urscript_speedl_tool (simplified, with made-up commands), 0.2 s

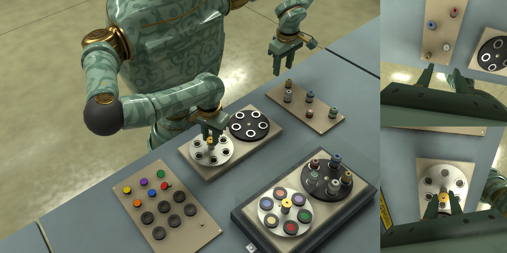R -6 835 698, -1 100 0, -80 0 60, 25. L 249 779 945, 0 100 0, -81 0 -59, 47. Camera 1764, -6 74 67, 100 8 0

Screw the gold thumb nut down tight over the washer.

right: speedl(in_tool([-0.001, -0.002, 0.001, 0.00, 0.00, 0.00]), a=5)
right: rq_move(213)
left: speedl(in_tool([0.000, 0.000, 0.000, 0.00, 0.00, 0.00]), a=5)
left: rq_move(145)
